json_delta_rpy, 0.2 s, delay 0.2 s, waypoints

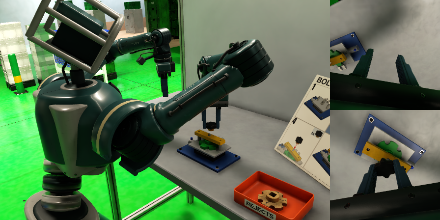R 409 -149 128, 0 0 -100, -69 73 0, 33. L 398 80 203, 0 0 -100, 56 83 0, 47. Base. Camera -275 -760 555, 58 73 -37, 76 -64 -6

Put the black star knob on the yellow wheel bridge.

{"right": {"position": {"x": -2.7, "y": 5.3, "z": -5.4}, "rotation": {"roll": 0.0, "pitch": 0.0, "yaw": 1.5}, "grip": 0.00}, "left": {"position": {"x": -0.7, "y": 0.3, "z": 1.0}}, "base": {"forward": -0.1, "left": 0.2, "turn_left": 0.0}}
